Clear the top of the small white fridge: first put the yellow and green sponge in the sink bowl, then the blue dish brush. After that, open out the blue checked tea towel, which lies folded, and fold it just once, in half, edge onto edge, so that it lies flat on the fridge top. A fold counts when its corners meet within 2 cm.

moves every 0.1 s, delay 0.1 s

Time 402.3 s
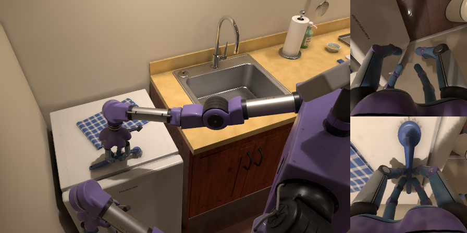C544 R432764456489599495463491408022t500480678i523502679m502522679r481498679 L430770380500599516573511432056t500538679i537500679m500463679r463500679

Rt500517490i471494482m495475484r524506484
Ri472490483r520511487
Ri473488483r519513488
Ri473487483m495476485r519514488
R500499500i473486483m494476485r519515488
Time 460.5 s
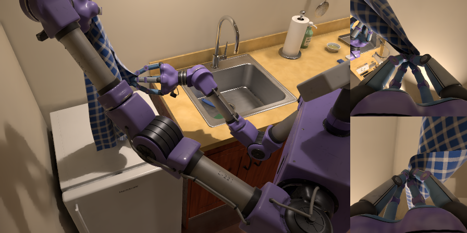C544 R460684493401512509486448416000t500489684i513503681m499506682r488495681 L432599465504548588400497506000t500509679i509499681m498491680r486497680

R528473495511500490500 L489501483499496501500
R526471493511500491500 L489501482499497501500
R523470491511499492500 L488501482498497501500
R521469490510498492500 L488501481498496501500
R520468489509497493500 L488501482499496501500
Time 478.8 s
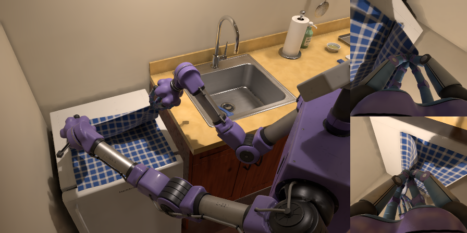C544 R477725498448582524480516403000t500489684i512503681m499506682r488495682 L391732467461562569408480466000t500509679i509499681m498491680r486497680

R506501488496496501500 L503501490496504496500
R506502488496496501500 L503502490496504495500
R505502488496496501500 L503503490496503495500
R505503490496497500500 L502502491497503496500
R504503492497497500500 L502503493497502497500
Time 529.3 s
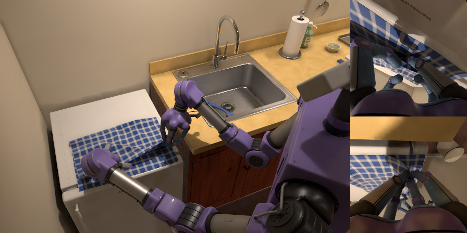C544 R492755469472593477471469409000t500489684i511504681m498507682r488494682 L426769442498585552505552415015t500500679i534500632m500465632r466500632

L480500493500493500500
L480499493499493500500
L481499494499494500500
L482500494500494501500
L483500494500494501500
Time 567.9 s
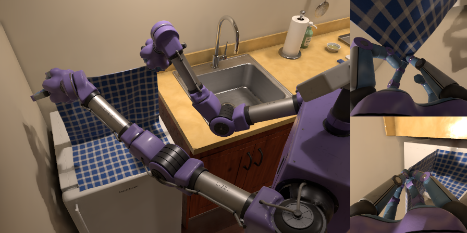C544 R473685517476583551459539417000t500488684i510505680m496506682r488493681 L377682478436548560535588467000t500504680i534500632m500485681r466500632

R493522519495501500500 L494526518506498506500
R494523516495501500500 L495525515506499506500
R496524510494500500500 L497526509
R499526505493500499500 L498527504
R502525497494500500500 L501525496498500498500
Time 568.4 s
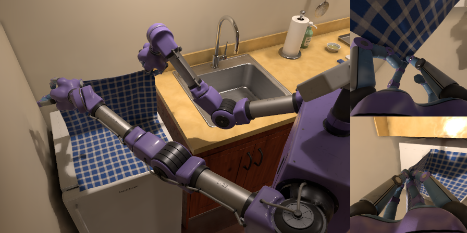C544 R470697525478588542459531414000t500488684i510505680m496506682r488493681 L374695487431536562527593476000t500504680i534500632m500485681r466500632

R505524489495499500500 L504523488495500495500
R507523483496499500500 L506522482493501492500
R508523481496499500500 L507521480491502491500
R509523479495499500500 L508520479490502490500
R510523479495499500500 L509520478490501489500
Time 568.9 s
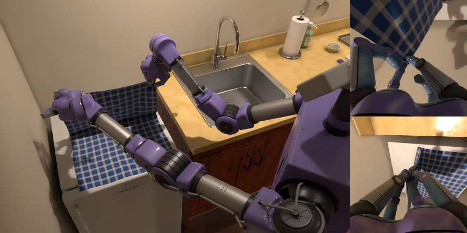C544 R473710519477591534460523411000t500488684i510505680m496506682r488493682 L377708480436548559535588467000t500504680i534500632m500485681r466500632

R509523478495500500500 L509520477491501489500
R509524477495500499500 L508522476492502491500
R509524478495499499500 L508523476493502492500
R509524478495499500500 L509523476494502493500
R509524479495499500500 L510522476494503494500
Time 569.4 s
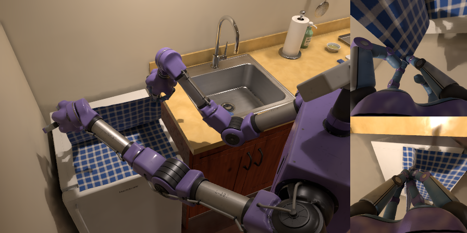C544 R478723507477594526461516409000t500488684i510505680m496506682r488493682 L382720468447567552548575453000t500504680i534500632m500485681r466500632

R509523479495499499500 L509522476494503495500
R509521480494499499500 L508521478494503495500
R508519481495499500500 L508519479495503495500
R507516484496499500500 L507516482496503496500
R505513487496500500500 L505512486497503497500
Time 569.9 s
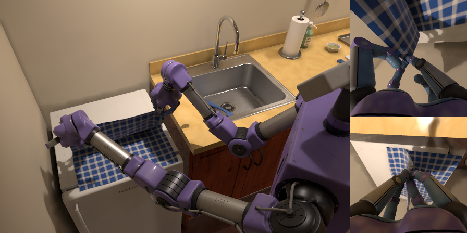C544 R483734496476596517463508407000t500488684i510505680m496506682r488493682 L387732456456576548551565444000t500504680i534500632m500485681r466500632

R502507493497500500500 L503507493498502498500
L501502497
R500500500
hold
hold
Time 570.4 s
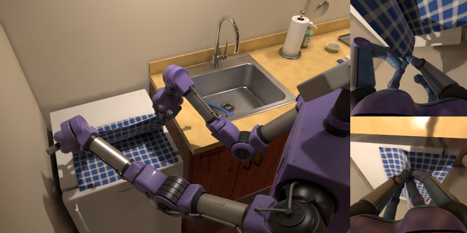C544 R484738492476596514463504407000t500488684i510505680m496506682r488493682 L388735451459578547551562441000t500504680i534500632m500485681r466500632

hold
hold
hold
hold
hold
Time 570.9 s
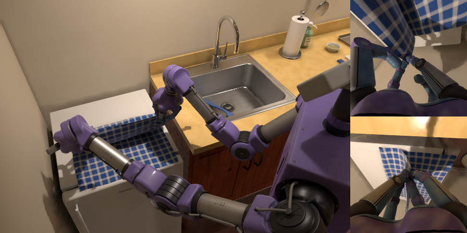C544 R484738492476596514463504407000t500488684i510505680m496506682r488493682 L388735451459579547551562441000t500504680i534500632m500485681r466500632

hold
hold
hold
hold
hold
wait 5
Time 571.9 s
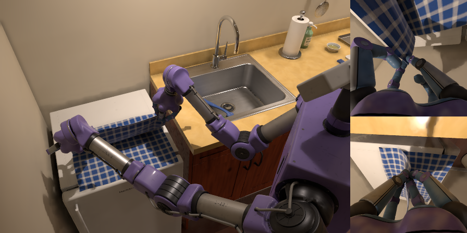C544 R484738492476596514463504407000t500488684i510505680m496506682r488493682 L388735451459579547551562441000t500504680i534500632m500485681r466500632

hold
hold
hold
R504502493497499503500 L502504495
R507503485494498505500 L504509489499500499500
R510504481492498506500 L506514484499501499500
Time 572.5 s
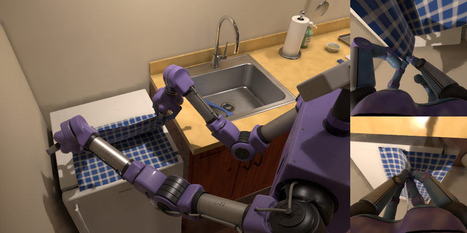C544 R484738491474596512464502407000t500488684i510505680m496506682r488493682 L388736451459579547551562441000t500504680i534500632m500485681r466500632

R510505480491498506500 L506516482499502499500
R510509482491498504500 L508520481498502499500
R508512485492499502500 L507520482
R505515488492499499500 L506522483499501499500
R504517489493499498500 L506522483499502499500
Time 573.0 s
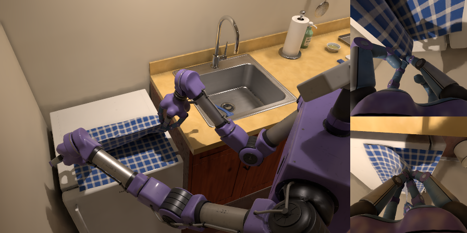C544 R489741481466594498467486407000t500488684i510505680m496506682r487493682 L392745442462580546551560438000t500504680i534500632m500485681r466500632

R504520490494499497500 L506522483
R504521491494499496500 L507521483500501500500
R503521491495499495500 L506519483500501500500
R503521492495499495500 L505519483500502500500
R503519491496499496500 L505518485
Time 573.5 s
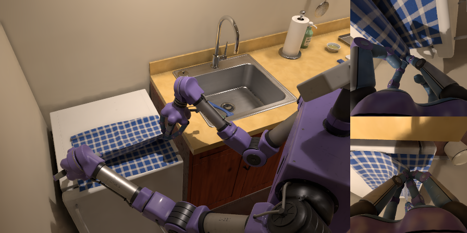C544 R491752475472595487467478408000t500488684i510505680m496506682r487493682 L396756433463581546550559436000t500504680i534500632m500485681r466500632

R503518493496500496500 L506517487
R503516493496500496500 L505514487
R502515494497500496500 L504513488500501500500
R502513495497500497500 L503511491
R502511495497500497500 L503509492
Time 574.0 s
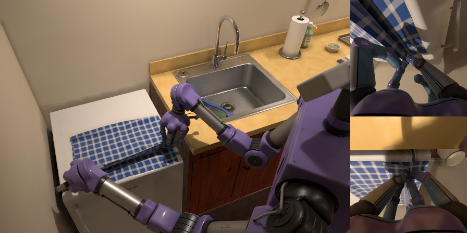C544 R493761471479596480466474410000t500488684i510505680m496506682r487493682 L399764425464581547548559435000t500504680i534500632m500485681r466500632

R502509497 L503508494
R501507497499501498500 L502508494
R501505498
R500502499499500499500
hold
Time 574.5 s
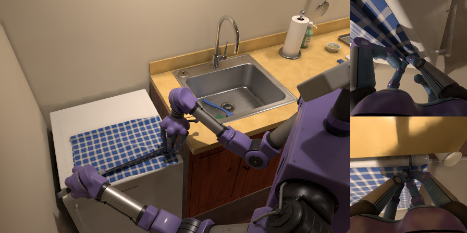C544 R494766469483596477464472411000t500488684i510505680m496506682r487493682 L400768422464581547548559435000t500504680i534500632m500485681r466500632

hold
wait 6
Lm500495501
hold
Lm499495501
Lm499495500
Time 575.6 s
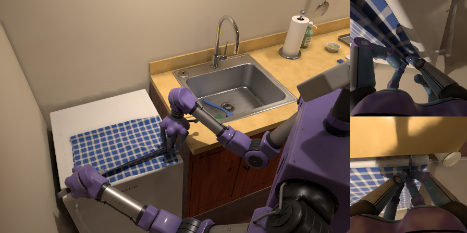C544 R494766469483596477465472411000t500488684i510505680m496506682r487493682 L400768422464581547548559435001t500501679i534500632m501481682r466500632

Lm500495500
Lm500495500
Lm500495500
Lm500495500
Lm500495500
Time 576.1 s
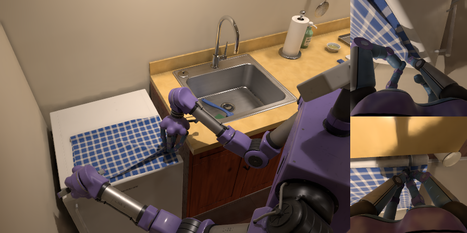C544 R494766469483596477465472411000t500488684i510505680m496506682r487493682 L400768422464581547548559435005t500500679i534500632m500475682r466500632

Lm500495500
Lm500495500
Lm500495500
Lm500495500
Rt500532481i468496477m504465477r536505475 L500500499m500495499
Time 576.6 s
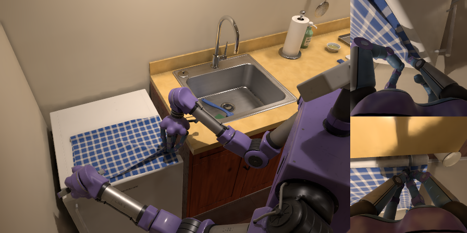C544 R494766469483596477465472411000t500488684i510505680m496506682r487493682 L400768422464581547548559435012t500500679i534500632m500468682r466500632

R500500500t500521488i480496485m504477486r524505483 L501500496m500495499
R500499500t500500494i503496495m504503495r501504493 L502500491m500495499
Rt500483495i522496501m504522498r483504498 L502500488m500495499
R500499500t500481495i523496500m504527496r481505498 L502500488m500495499
R500499500t500481498i521497502m503529498r481507500 L502500488m500495499
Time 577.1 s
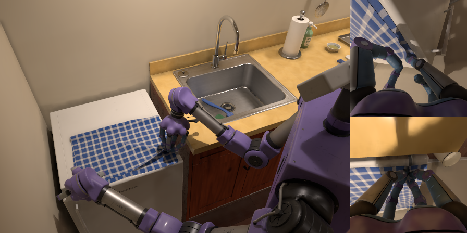C544 R494765469483596477465472411004t500485680i514502677m498509680r484494678 L400768419464581547548559435019t500500679i534500632m500461680r466500632

R500498500t500493499i508499500m501513500r492504500 L502500488m500495499
Rt500499500i501500501m500503501 L503500487
R499499500r501500501 L503499487
R500499500 L502494486
R500499500 L502490485
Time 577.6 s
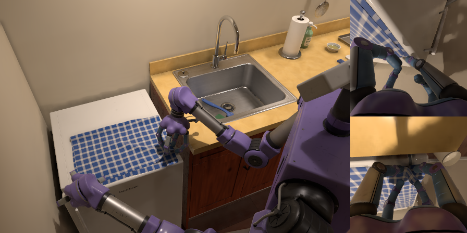C544 R494765469483596476465472411044t500469679i532500679m500532679r468500678 L402768412464581547548559435025t500500679i534500632m500455679r466500632

R500499500m500499500r501500500 L502484486
L502480488
L502480489500500499500
L502484491
L500491494
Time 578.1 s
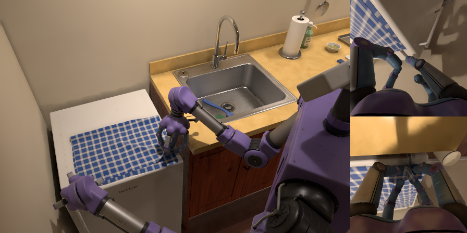C544 R494764469483596476465472411042t500469679i531500679m500531679r469500679 L403759405464581547549559435026t500500679i534500632m500455679r466500632

hold
hold
L500500501
hold
hold
Rt500505500i494500499m500495500r505500500
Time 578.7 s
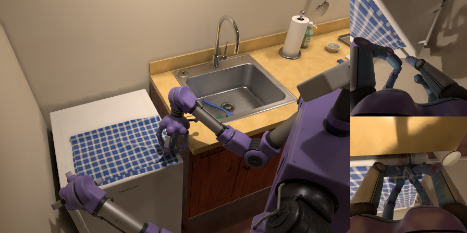C544 R494764469483596476465472411042t500469679i531500679m500531679r469500679 L403757404465581547549559435026t500500679i534500632m500455679r466500632

R501501499
R501501499500501501500t500505500i494500500m500495500r505500500
R501501499499501501500t500505500i495500500m500495500r506500500
Rt500505500i495500500m500495500r505500500
R500501499t500505500i495500500m500495500r506500500
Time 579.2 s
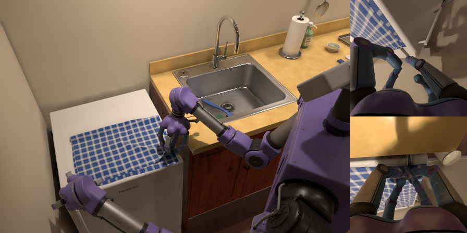C544 R494765468482595476464471411029t500476679i524500679m500525679r476500679 L403757404465581547549559435026t500500679i534500632m500455679r466500632

R500501498500500501500t500505500i495500500m500494500r506500500
Rt500505500i495500500m500494500r506500500 L501500500
R501500499t500505500i494500500m500494500r506500500 L506500504500503500500
R501500499499501500500t500505500i494500500m500494500r506500500 L513501508500507500500
R501501499t500505500i494500499m500494499r506500499 L518502512499510500500
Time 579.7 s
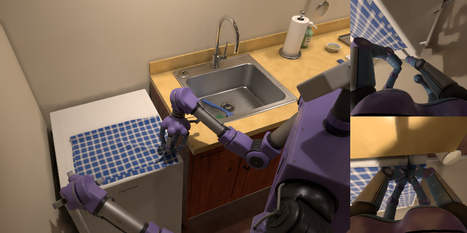C544 R494765468482595476464470411013t500484679i516500679m500517680r484500680 L405757405466581548547559434026t500500679i534500632m500455679r466500632

Rt500505500i494500499m500493499r507500499 L521502514499512499500
Rt500505500i493500499m500493499r508500499 L522501515499513499500
Rt500506500m500492499 L523502515499513499500
Rt500507499i497500498m500492499r504501498 L523502516499512499500
Rt500508498m500495497r504501497 L523503516499512499500
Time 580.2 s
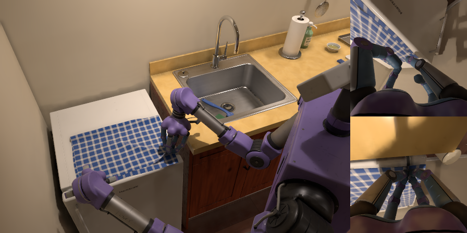C544 R494765468481595475464470412006t500488681i515500682m500514682r486499682 L417758413478582552531557424026t500500679i534500632m500455679r466500632

Rt500508496i487500494m500487493r514502493 L525503517499513499500
Rt500514491i475499487m500477486r525502486 L525504517499513499500
R500497500500500501500t500520486i465498479m499466478r535501478 L526505517499512499500
R499493500500500502500t500522484i463499475m499464475r537501474 L526507516499511499500
R499489501500501503500t500522485r537502475 L526507517500511500500
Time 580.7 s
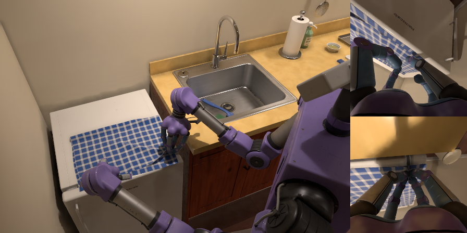C544 R494764468481595475464470412000t500491680i514501681m502511681r487498682 L431760422490583555514555418026t500500679i534500632m500455679r466500632

R498487502501501503500 L524507517500511500500
R498487502501501503500m498466476 L524507517499510499500
R497486502501501503500 L524507516499510499500
R498487503501501503500 L521506513499509500500
R498488502501501503500 L517504510500507500500
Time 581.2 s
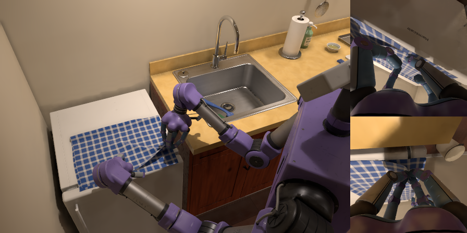C544 R493757469475594477464469412000t500491680i514501681m502511681r488497682 L444764430501584555498555416026t500500679i534500632m500455679r466500632

R499493501 L509502506
R499497500500500501500
hold
L500500500
hold
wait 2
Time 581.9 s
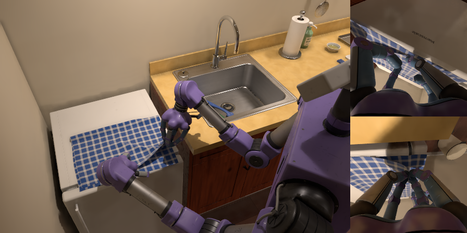C544 R492755469472594478464469412000t500491680i514501681m502511681r488497682 L448765433503584555494555417026t500500679i534500632m500455679r466500632

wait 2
Lm500493500
Lm500490501
Lm500490501
Lm500490501
Lm500490501
Lm500491500
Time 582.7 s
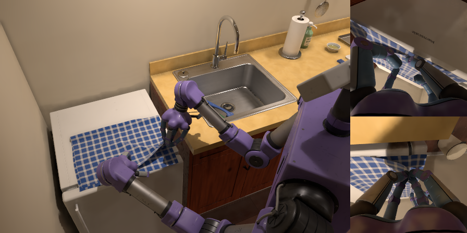C544 R492755469472594478464469412000t500491680i514501681m502511681r488497682 L448765433503584555494555417038t500500679i534500632m500443680r466500632

Lm500491500
Lm500492499
Lm500492499
Lm500492499
hold
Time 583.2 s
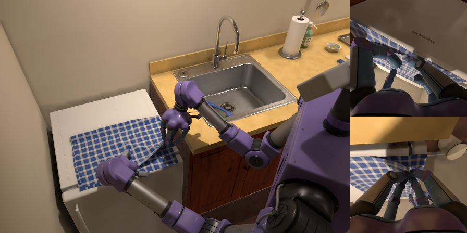C544 R492755469472594478464469412000t500491680i514501681m502510681r488497682 L448765433503584555494555417051t500500679i534500632m500430679r466500632

hold
Lm500498500
hold
R499497500500500501500 L503501502500503500500
R497492500500500502500 L507502504501506500500
R496489500500501503500 L509503505501508499500
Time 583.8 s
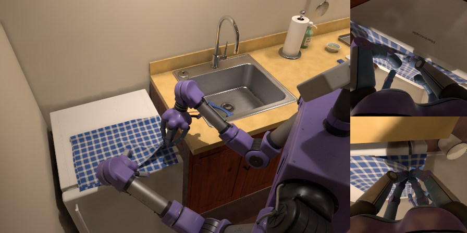C544 R492754469471593478464468412000t500491680i514501681m502511681r488497682 L449765433505584555492555417055t500500679i534500632m500426679r466500632

R495488500501501503500 L511504506502509499500
R494488500 L511503506502509500500
R494488500500500502500 L510503506501508500500
R496492500500500502500 L506502504501506500500
L503501502
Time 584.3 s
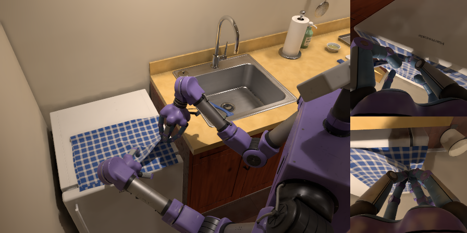C544 R489748469467592479465467412000t500491680i514501681m502511681r488497682 L454767436514582555480557420055t500500679i534500632m500426679r466500632

hold
hold
hold
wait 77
L505501506500503500500
L510503513500506500500
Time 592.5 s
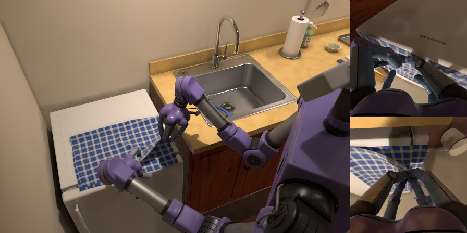C544 R489747469467592479465467412000t500491680i514501681m502511681r488497682 L455767436514582556479557421055t500500679i534500632m500426679r466500632

L512503516500507500500
L510503516500506500500
L505502515500504500500
L501501515500503500500
L498500514500502500500
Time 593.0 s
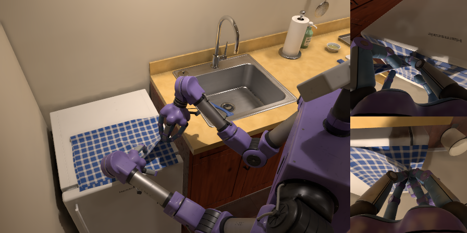C544 R489747469467592479465468412000t500491680i514501681m502511681r488497682 L459768444520582554471557424055t500500679i534500632m500426679r466500632

L497500514500502500500
L496501513
L497501511500501500500
L499500507
hold
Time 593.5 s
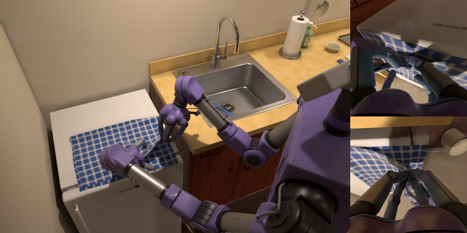C544 R489747469467592479465468412000t500491680i514501681m502511681r488497682 L458769451523582553468557425055t500500679i534500632m500426679r466500632

hold
hold
L495500498500496500500
L491499496500492500500
L490499495500491500500
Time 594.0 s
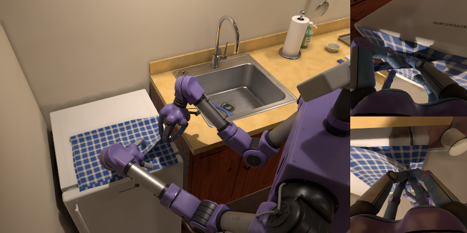C544 R489747469467592479465467412000t500491680i514501681m502511681r488497682 L456769451519582554473557423055t500500679i534500632m500426679r466500632

L490500495500491500500
L490500495500491500500
L490500494500491500500
L490499495500491501500
L489500495500491501500
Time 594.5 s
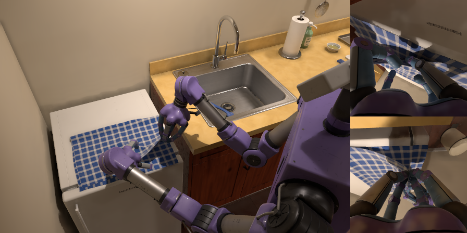C544 R489747469467592479465467412000t500491680i514501681m502511681r488497682 L451768448511582556484557420055t500500679i534500632m500426679r466500632

L489500495500491500500
L489500495499491500500
L490500495499491500500
L490500495499492500500
L489501494499492500500
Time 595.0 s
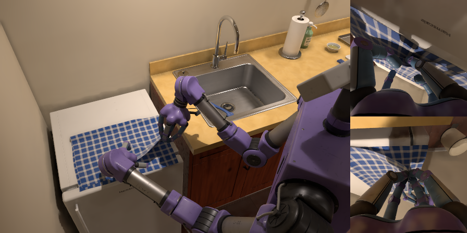C544 R489747469467592479465467412000t500491680i514501681m502511681r488497682 L445768446502583556498557418055t500500679i534500632m500426679r466500632

L489500494499492501500
L489500494499493501500
L489500495499495500500
L489500495499496500500
L489500495499496500500
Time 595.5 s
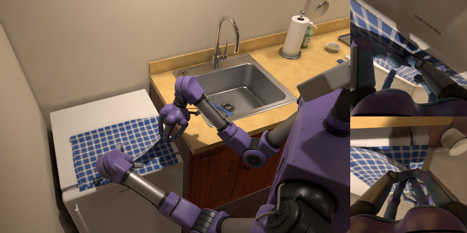C544 R489747469467592479465467412000t500491680i514501681m502511681r488497682 L439769443495584555508555417055t500500679i534500632m500426679r466500632

L490500495498496500500
L490500496498497500500
L494500497
hold
hold
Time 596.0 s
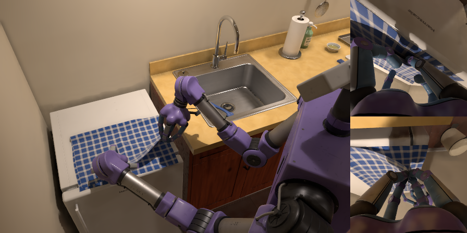C544 R489747469467592479465468412000t500491680i514501681m502511681r488497682 L434769441493585553512553416055t500500679i534500632m500426679r466500632

hold
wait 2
L493500497500499500500
L485500494500497500500
L482500492499497500500
L482500493499497500500
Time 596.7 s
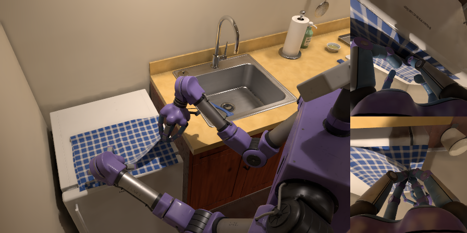C544 R489747469467592479465468412000t500491680i514501681m502511681r488497682 L430769439491585552514553416055t500500679i534500632m500426679r466500632

L482499492499497500500
L482500492500497500500
L482500493500497500500
L482500492499497500500
L484499492499497500500
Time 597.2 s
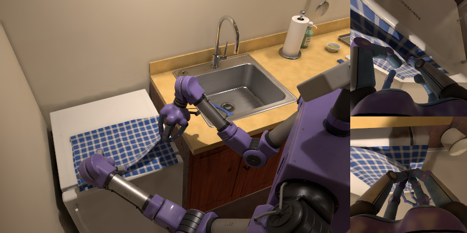C544 R489747469467592479465468412000t500491680i514501681m502511681r488497682 L420769434489586550519552416055t500500679i534500632m500426679r466500632

L485500493500497500500
L485500493500496501500
L485500493500496501500
L487500494500496500500
L487500494500497500500
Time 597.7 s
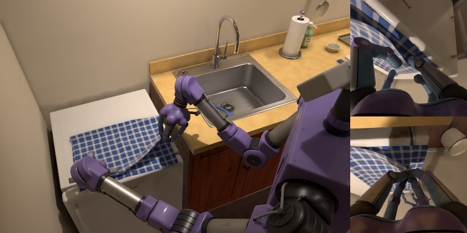C544 R489747469467592479465467412000t500491680i514501681m502510681r488497682 L412769431486586549524551418055t500500679i534500632m500426679r466500632

L486500493500497500500
L486500493500496500500
L487500494500496501500
L488499495500497501500
L493500496
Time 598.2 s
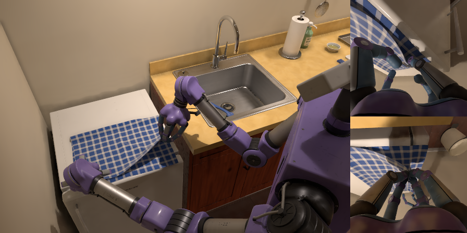C544 R489747469467592479465468412000t500491680i514501681m502510681r488497682 L404769428483586549529552419055t500500679i534500632m500426679r466500632

hold
hold
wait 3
Lm500511500
Lm500505502
Lm500505502
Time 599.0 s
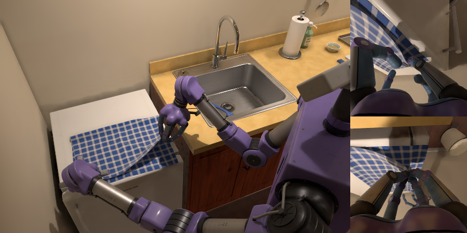C544 R489747469467592479465467412000t500491680i514501681m502510681r488497682 L404769427482586548529552419054t500500679i534500632m500427679r466500632

Lm500505502
Lm500505502
Lm500505502
Lm500505502
Lm500505502
